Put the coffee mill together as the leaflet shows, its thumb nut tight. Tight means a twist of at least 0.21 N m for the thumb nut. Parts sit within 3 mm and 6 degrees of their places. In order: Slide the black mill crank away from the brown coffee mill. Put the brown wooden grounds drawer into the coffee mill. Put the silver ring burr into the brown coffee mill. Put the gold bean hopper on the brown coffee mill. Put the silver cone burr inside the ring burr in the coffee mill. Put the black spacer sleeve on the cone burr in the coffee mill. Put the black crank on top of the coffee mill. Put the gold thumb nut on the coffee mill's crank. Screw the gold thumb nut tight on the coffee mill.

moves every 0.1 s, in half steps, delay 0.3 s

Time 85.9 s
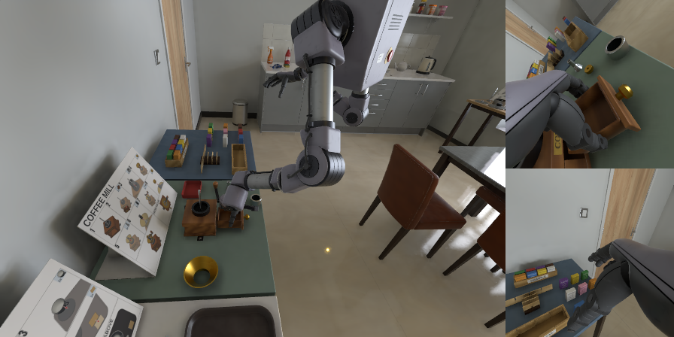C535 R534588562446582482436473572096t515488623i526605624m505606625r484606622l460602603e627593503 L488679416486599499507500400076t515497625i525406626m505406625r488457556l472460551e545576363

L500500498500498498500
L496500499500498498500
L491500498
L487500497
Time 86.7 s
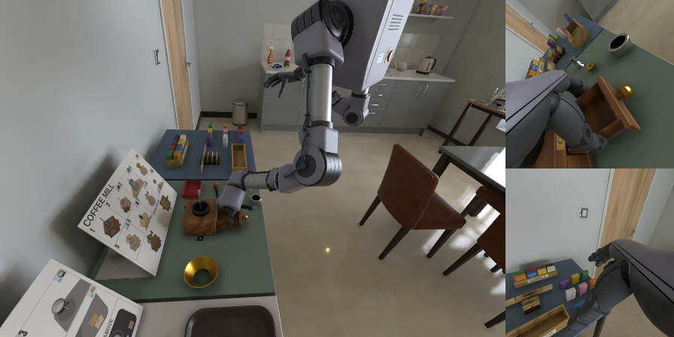C535 R534588562446582482436473572096t515488623i526605624m505606625r484606622l460602603e627593503 L485679415488599499509500400076t515497625i525406626m505406625r488457556l472460551e543576363

hold
hold
L488498501
L475498500
L469498499
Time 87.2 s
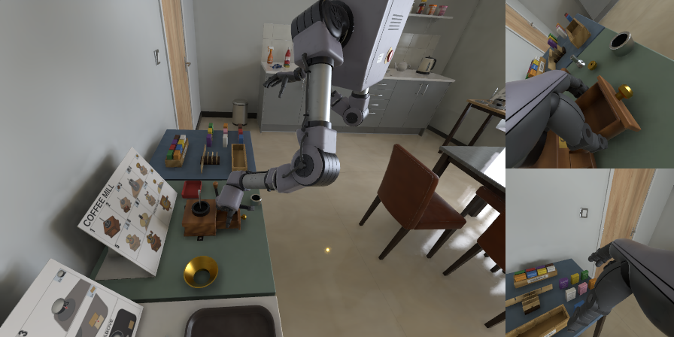C535 R534588562446582482436473572096t515488623i526605624m505606625r484606622l460602603e627593503 L484679415488599499509500400076t515497625i525406626m505406625r488457556l472460551e542576363

L473498498
L485500497
hold
L487498497500498498500
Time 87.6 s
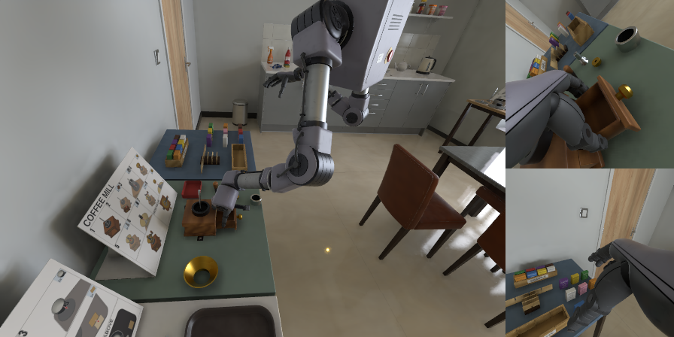C535 R534588562446582482436473572096t515488623i526605624m505606625r484606622l460602603e627593503 L480679415488599499509500400076t515497625i525406626m505406625r488457556l472460551e539576363

hold
hold
L498504499500498508500
L506508499500498516500t501477499i499511501m500512499
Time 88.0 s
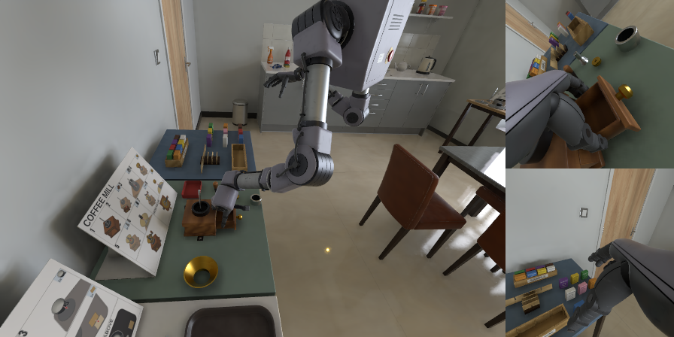C535 R534588563446582482436473572096t515488623i526605624m505606625r484606622l460602603e627593503 L480679415488599498509500400076t515497625i525406626m505406625r488457556l472460551e538576363

L506506499498500511500t500492500i500504500m500504500
L504502501t500501500i500499500m500499500
hold
Li500499500m500499500
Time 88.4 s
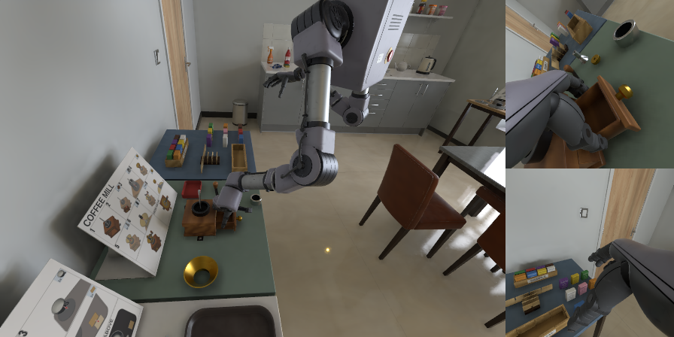C535 R533588562446582482436473572096t515488623i526605624m505606625r484606622l460602603e627593503 L480680415480598498509500400076t515497625i525406626m505406625r488457556l472460551e541577363

Lt501500500i500499500m500499500
Lt500502500i500497500m500497500
Lt500508500i500496501m500494500r500501503l500501502
Lt500509500i500495500r500501505l501502505
Lt500505500m500498500r500501505l501502506
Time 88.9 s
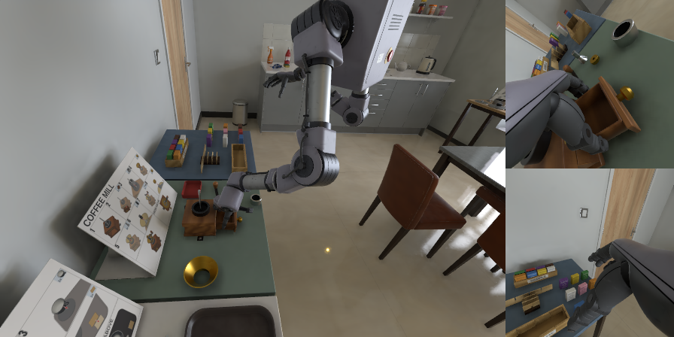C535 R533588562446582482436473572096t515488623i526605624m505606625r484606622l460602603e627593503 L480680415480598498509499400081t515499624i525404626m505404625r488457556l472460551e542577364

Lr500501505l500501505
Lr500501505l500500503
L501498498t500499500i500498499r500501504l500500502
L504488499
